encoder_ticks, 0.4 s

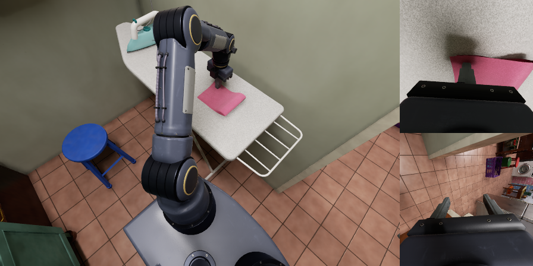R joints 17 4 -2 131 -164 1 47, 443 -317 1009, 68 0 -73, 73 0 68, 80. L joints 27 42 0 73 -21 57 -16, 517 455 897, 0 0 -100, 0 -100 0, 0. Torso joints 538. Camera 18 49 1536, 35 37 -86, 73 -69 0
2245,2089,2024,3539,181,2063,2578,80,2350,2528,2049,2881,1805,2699,1864,0,538

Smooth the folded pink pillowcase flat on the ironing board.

2245,2088,2024,3539,181,2062,2578,80,2354,2516,2054,2868,1813,2725,1852,15,538
